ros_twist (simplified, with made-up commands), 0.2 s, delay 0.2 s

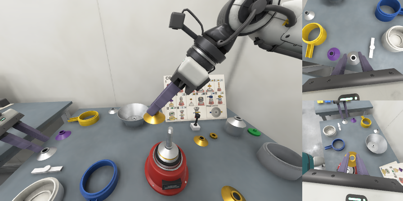R 421 -26 1045, 22 54 -82, 93 -38 0, 26. L 483 451 841, 15 -43 -89, -94 -34 0, 46. Base. Camera 161 -5 1207, 89 -5 -46, -5 -100 0

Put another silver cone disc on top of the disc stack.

right_twist: {linear: {x: -0.042, y: -0.065, z: -0.032}, angular: {x: 0.01, y: -0.03, z: -0.16}}
right_gripper: {position: 0.016}
left_twist: {linear: {x: 0.000, y: 0.000, z: 0.000}, angular: {x: 0.00, y: 0.00, z: 0.00}}
left_gripper: {position: 0.046}
cmd_vel: {linear: {x: 0.000, y: 0.000}, angular: {z: 0.00}}
